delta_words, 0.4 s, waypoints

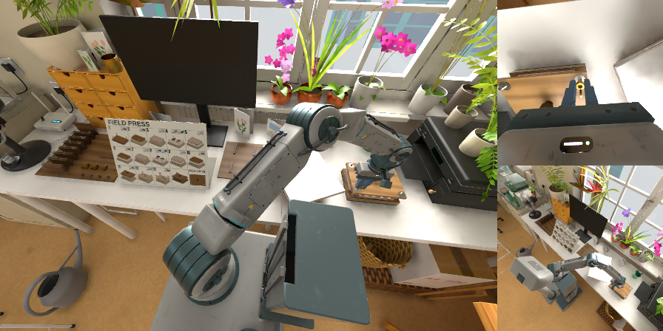R 452 665 407, 0 100 0, -99 0 12, 15. Base. Head -80 53. Camera 773, 0 80 61, 100 0 0

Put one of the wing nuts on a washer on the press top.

R down 3 near 3 close 15 B500500500
